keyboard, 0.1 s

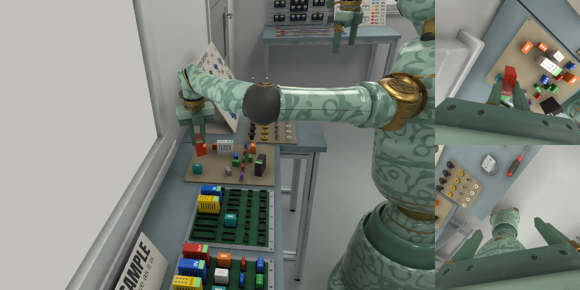R 440 317 1145, 0 100 0, 71 0 71, 110. L -92 517 862, -1 100 0, 97 1 26, 21. Base. Camera 621, -3 53 85, 100 6 0

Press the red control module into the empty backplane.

L> d7 r5 s21 q7 x21
